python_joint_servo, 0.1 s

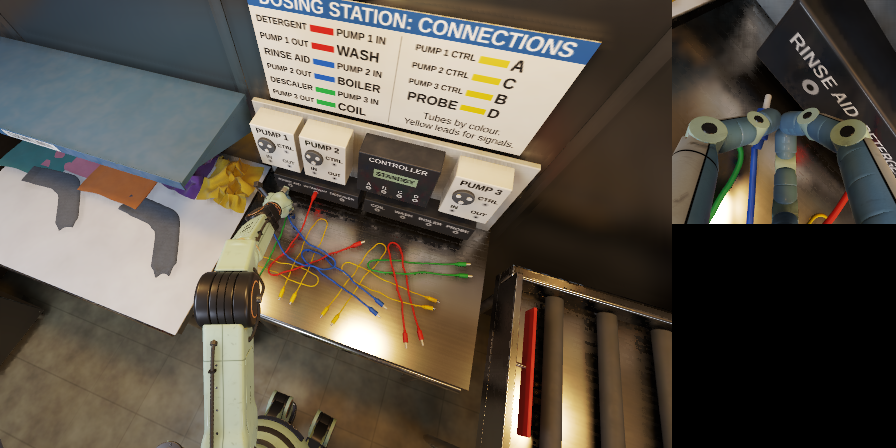R joints -24 43 82 64 -9 19, 708 286 970, 75 20 -63, 37 -92 14, 1, tips 0 -11 145, 5 2 143, -7 6 144. Torso joints 280. Base. Camera 199 -141 1909, 44 20 -88, 38 -93 -2
arm.servo_j([-0.411, 0.758, 1.438, 1.114, -0.160, 0.324])
arm.gripper.move(0.001)
arm.move_thumb(0.000, -0.011, 0.145)
arm.move_index(0.005, 0.002, 0.143)
arm.move_middle(-0.007, 0.006, 0.144)
torso.move(0.280)
base.move(0.000, 0.000, 0.000)

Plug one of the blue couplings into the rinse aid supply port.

arm.servo_j([-0.430, 0.769, 1.452, 0.971, -0.249, 0.593])
arm.gripper.move(0.000)
arm.move_thumb(0.000, -0.010, 0.145)
arm.move_index(0.007, 0.004, 0.144)
arm.move_middle(-0.008, 0.004, 0.144)
